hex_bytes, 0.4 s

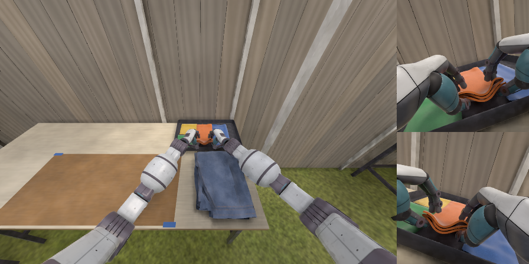R 92 699 690, -39 83 39, 0 -42 91, 28, tips 21 34 153, 30 82 155, 6 81 154. L -6 698 689, 39 84 39, 0 42 -91, 28, tips 21 -34 153, 30 -82 154, 6 -82 154. Base. Head 0 42. Camera 1549, 0 67 74, 100 0 0

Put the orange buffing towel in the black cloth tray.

7B17E97D3800800800C718008008008008008008008008007B68127C9800800800C6E800800800800800800800800800800800800800800
